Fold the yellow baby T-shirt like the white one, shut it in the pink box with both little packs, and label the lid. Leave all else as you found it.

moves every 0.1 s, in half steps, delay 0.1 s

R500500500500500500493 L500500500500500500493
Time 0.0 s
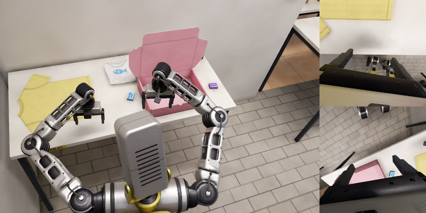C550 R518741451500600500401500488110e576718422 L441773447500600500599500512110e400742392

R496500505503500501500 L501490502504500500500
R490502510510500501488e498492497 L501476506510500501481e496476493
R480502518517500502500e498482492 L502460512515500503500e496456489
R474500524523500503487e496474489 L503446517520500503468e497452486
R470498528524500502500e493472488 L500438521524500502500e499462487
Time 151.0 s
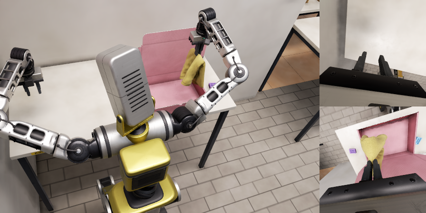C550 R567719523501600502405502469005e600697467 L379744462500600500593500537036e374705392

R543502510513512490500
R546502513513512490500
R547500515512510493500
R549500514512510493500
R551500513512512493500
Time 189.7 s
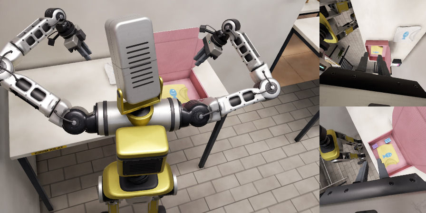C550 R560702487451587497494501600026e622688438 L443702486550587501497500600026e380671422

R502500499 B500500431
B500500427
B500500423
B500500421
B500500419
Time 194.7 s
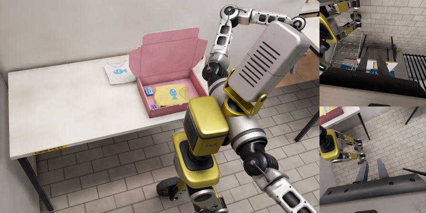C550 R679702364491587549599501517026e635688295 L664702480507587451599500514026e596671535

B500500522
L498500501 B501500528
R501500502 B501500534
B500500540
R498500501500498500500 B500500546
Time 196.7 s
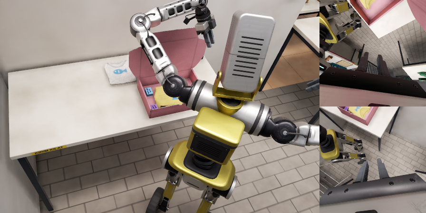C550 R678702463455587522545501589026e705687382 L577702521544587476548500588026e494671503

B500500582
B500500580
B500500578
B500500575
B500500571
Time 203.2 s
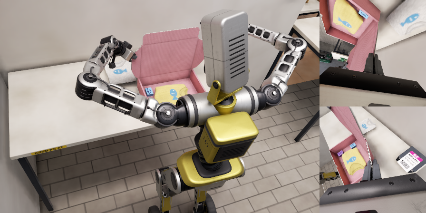C550 R580731555430571510515500599005e670683501 L489731523548571551428500569005e451685424

R497498486500538500497e512472480 L510500490499462498497e497496474
R495500487500538500500e505472484 L514500492499462498500e498500480
R494502490500538500500e498468488 L509502495500462500505e500496488
R494500490500538500505e492464491 L509500495500462500500e502494495
R494500490498534501500e487468493 L511500496499466498500e501498502
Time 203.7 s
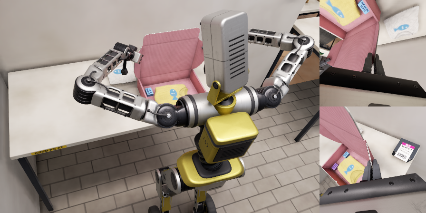C550 R579731551438571534547499588005e672676495 L492731520528571565409499540007e451683418

R492500491498530501500e487480498 L512498498499470498500e500502509
R493500492497524499500e490490503 L511500499500476500500e501502511
R495500496500516500500e491496505 L510500501500484500500e501502511
R496500498500508500500 L505500502500492500500
hold
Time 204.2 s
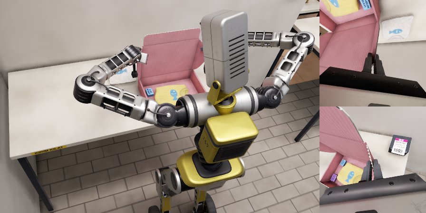C550 R578730550446570546565500576007e670671495 L494731520514571569402500520007e451683419

hold
hold
R500502500499500498513 L503500501499500498513
hold
hold
R497500499
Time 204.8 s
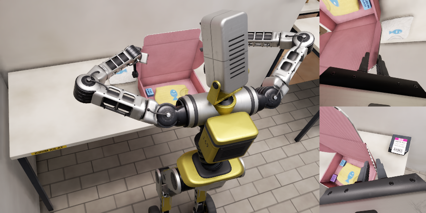C550 R578731549447571546565500576020e670671495 L494731520513571569402500519021e451683420

R497500499500500500517 L501500502500500500517
hold
L500500500
hold
R500502500500500500518 L500500500500500500518
hold
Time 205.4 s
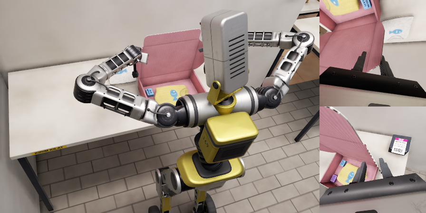C550 R577730549446571546565500576052e670671495 L494731520513571569402500519052e451683420

hold
hold
R500500500
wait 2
R500500500501500502484 L502500499503500501484
R502500499503500501466e510514501 L502500496503498501466
R502500496e513520502 L506500494
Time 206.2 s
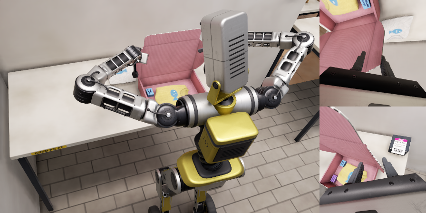C550 R578731549446570547565500576038e670671495 L494731520513570570402499519026e451683420

R502500496501500502486e510516501 L508500493500500500487
R500500496e507514501 L506500494
R500502496500500500500e505514502 L504502495
R499502494499506498500e500510504 L507502496500492500500
R496502493500516500500e493504508 L510500497500484500500
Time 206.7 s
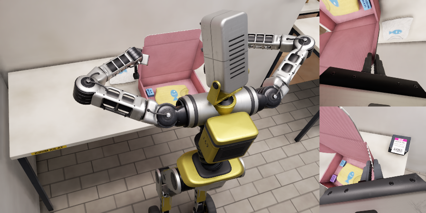C550 R578731548446570548566499575008e673675495 L495731518512570570402499517009e451684419

R491500492500526500500 L513500499500474500500
R488500491500534500500 L514500501500466500500
R486500492501538502500 L514500501502464499500
R488500491501538502500 L517500502502464499500
R486500492500538500500e447478521 L518502504500462500500
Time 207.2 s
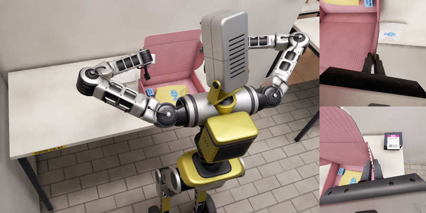C550 R576731546461569561584499555008e667674499 L498731518493570571400500490009e453680426

R484500493498538501505e440476520 L517502506500462500505e534470564
R483500494501534502500e439480518 L517502506502466499500e536472560
R480500493501528502508 L518500508502470499508
R478500494500520500500 L521500509500478500500
R476498495500514500507 L522500511500488500507
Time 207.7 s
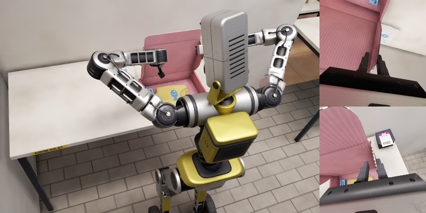C550 R572731545480569569596500527022e653670504 L503731519472570566408500461022e461674441

R476500495 L519500510500494500500
R476500495500502500503 L518500511500498500503
R476500495 L520500512
R476500495 L519500512
R477500497 L516500512
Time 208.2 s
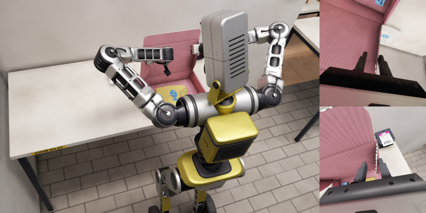C550 R567731544484569570598500522034e644669506 L507731522468570564410500456033e466672448

R479500500 L514498513
R482500501 L513498511
R485500502498498501504 L510500510500502500504
R488500500 L507500508
R493502499500498500497 L503500505500502500496
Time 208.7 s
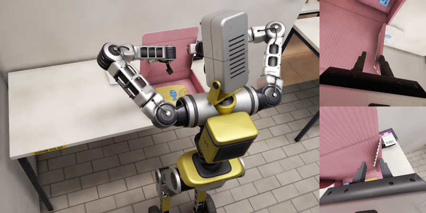C550 R564731545484569570597500522038e640669507 L510731524468570564410500456038e469672451

hold
R496500500
hold
R497500499
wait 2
R502500496 L500500496
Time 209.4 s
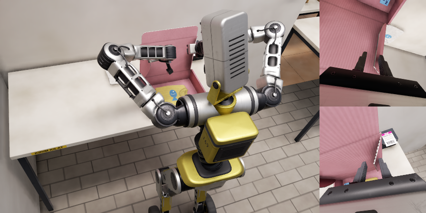C550 R563731545484569570597500523035e640669507 L510731525469570565410500457034e469672452

R509500495 L495500491
R516500496498498501500 L489500485
R520500495498496501500 L485502486500504500500
R521500497500492500500e532496491 L483502487500508500500
R522500499500490500500 L481500488500508500500
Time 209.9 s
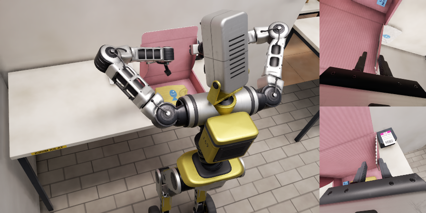C550 R567731544482570569597500525035e644669506 L507731522470570565409500459034e466672449

R522500502500490500500 L481500488500510500500
R520500503500492500500 L482500489500510500500e480504468
R515500503500494500500 L486500492500508500500e485502474
R512500505500494500500 L488500495e489502481
L495500498500502500500
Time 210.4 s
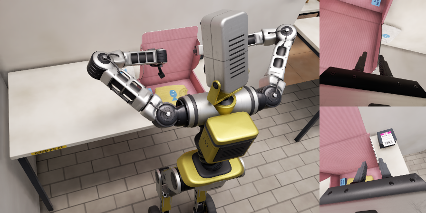C550 R572731544477569568595500532034e652670504 L503731519475569568406500466034e461674441

R503500501
hold
hold
R501500502494502497497 L497500499494500497503
R501500502486502496493 L497500499487498493493
R499500503480504493500 L497500502479496491500
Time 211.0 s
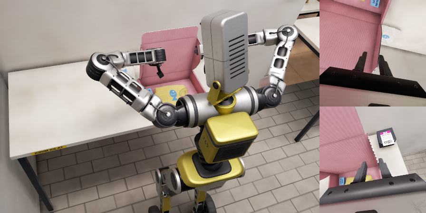C550 R573731545478572566595500533027e654670504 L502731519477572565406500466034e460674440

R499500503474504491495 L498500501474496490496
R498498501472504491500 L497498502473496488500
R500498500470504492496 L498498501473496488496
R500500500470504492500e480494505 L498498501474496490500
R500498500473504492496 L498498501474494490495
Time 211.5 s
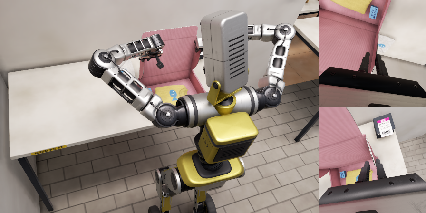C550 R572731545485587546596501529019e650669504 L501731519482587545407501463019e462672442

R500498500472506491500 L498498501473494488500
R498498501472506491495 L497498499473496488496
R497498499472504491500 L497496499473496488500
R499496498473504492500 L497496499474496490500
R502498499478504494500 L500498500479496491500
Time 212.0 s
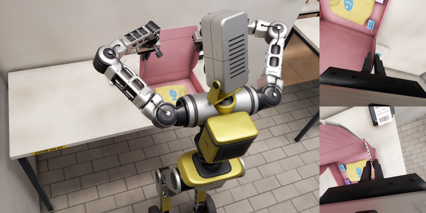C550 R572730545495597522597500525010e643669507 L501730519491597521409500458010e465672447

R500498500485502494500 L500498500485498494500
hold
L500498500499500498503
R500500500500500500500
R500498500500500500490 L500500500500500500486
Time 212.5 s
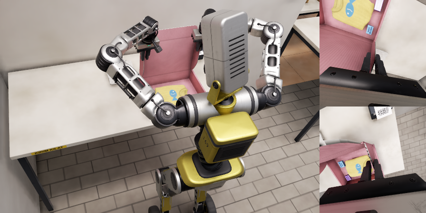C550 R572730545498599513597499524010e639670508 L501730519494599512410500457013e467673451

Le504492500
hold
hold
hold
hold
R503502494504500502500 L502502492504498502500
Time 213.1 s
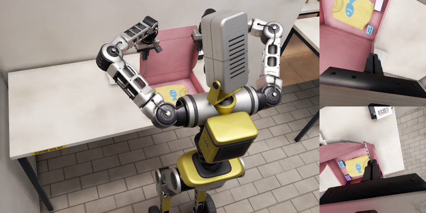C550 R572730545498599513597499524002e639671508 L501730519494599511410500457002e468672450

R506504485509502504500 L505506484509498504500
R510506476515502506500 L507508475515500506500
R511508471520500507500 L508512470518500508500
R511512466521500509500 L511514466521498509500
R511514466521502509500 L510514465520498507500
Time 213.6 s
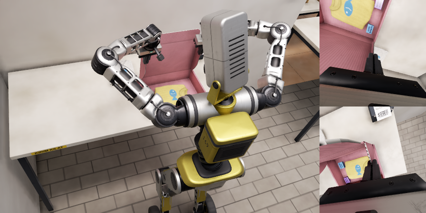C550 R574732539493596526597501524002e646669506 L503732513489596525410501457002e464671445

R511514466520502507500 L509516467520500507500
R512516468520500507500e524488486 L510518469520500507500
R511518471520500507500 L509518472520498507500
R510516476517500506500 L510516476517498506500
R507510484512500505500 L506512485512500505500
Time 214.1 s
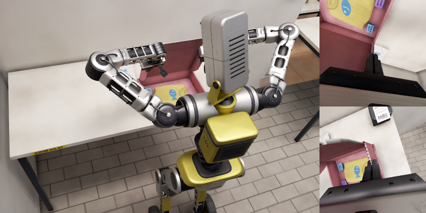C550 R577736531487589544597503524002e653667502 L506736505483589542410503457002e460672438

R502506492506500503500 L502508492505500502500
R501502497
hold
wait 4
R499500503 L498500501 B499500500
R498500505 L498500504 B498500500
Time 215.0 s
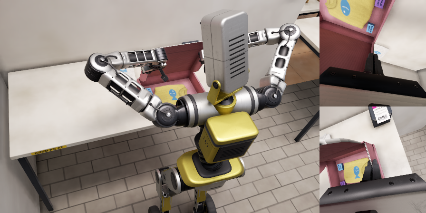C550 R578737529485587547597503524002e654667502 L506737504482587546409503458002e459673437

R498500508 L498500508 B496500500
R497500511 L497502511 B494500500
R494500515 L494502515 B492500500
R494500517 L494500517 B491500500
R493500520 L493500520 B490500500
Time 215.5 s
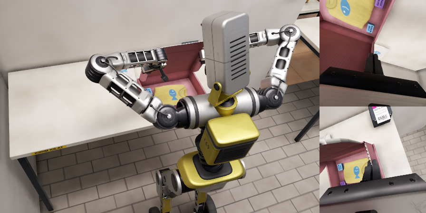C550 R577737529485587547597503524002e654668500 L506737503482587546409503458002e460673435

R494500522 L494500522 B489500500
R493500525 L493502525 B488500500
R492500527 L492502527e508494509 B486500500
R492500530 L491502528e508496509 B485500500
R492500530 L489502529 B485500500
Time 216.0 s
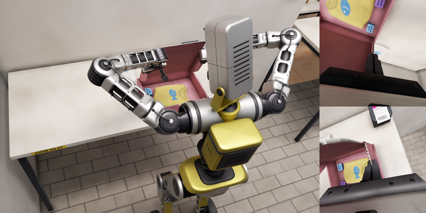C550 R577737529485587547597503524002e654669495 L506737504482587546410503458002e463673432

R490500531 L490500531 B484500500
R491500533e484498504 L490500531 B484500500
R491500533e484498504 L490502531 B483500500
R491500533e487504505 L489502534 B483500500
R491500533 L489502534 B484500500
